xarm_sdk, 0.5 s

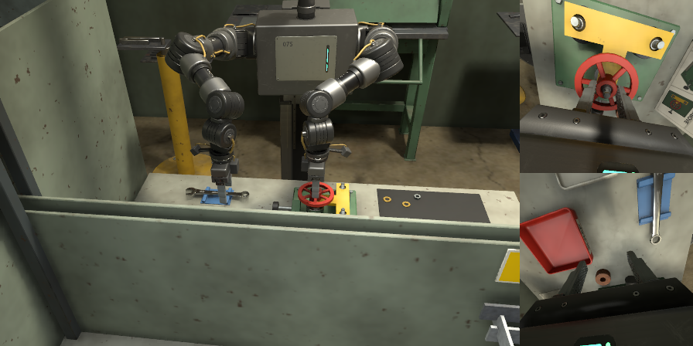R 629 -240 148, 0 0 -100, -100 6 0, 72. L 593 32 130, 0 0 -100, 100 -7 0, 36. Camera 1691 -21 1019, -80 -8 -60, -7 100 -4
right.set_servo_cartesian([628.8, -240.3, 148.4, -179.9, 0.1, -93.6])
right.set_gripper_position(557)
left.set_servo_cartesian([593.5, 32.1, 130.1, 179.9, 0.1, 86.2])
left.set_gripper_position(276)

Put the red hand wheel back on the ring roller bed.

right.set_servo_cartesian([628.0, -239.6, 149.2, -179.9, 0.0, -93.6])
left.set_servo_cartesian([591.7, 33.6, 129.9, 179.9, 0.1, 86.2])
left.set_gripper_position(400)
